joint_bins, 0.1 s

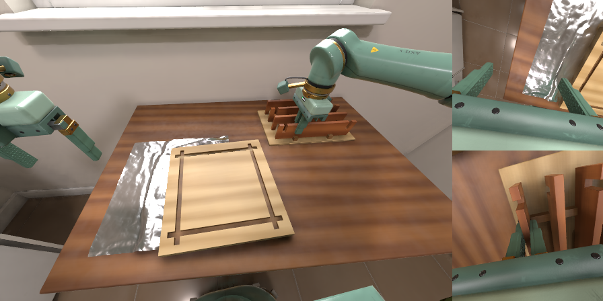R joints 120 56 -98 100 -120 109 -75, 566 -304 50, 0 0 -100, 100 -9 0, 10. L joints 140 60 -100 119 150 -119 97, 474 270 146, 0 0 -100, -4 -100 0, 110. Torso joints 133. Base. Head -10 50. Camera 245 -13 377, 63 -11 -77, -17 -99 0

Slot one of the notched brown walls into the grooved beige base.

129 134 129 140 127 129 134 0 128 128 128 128 128 128 128 255 128 128 128 128 128 128
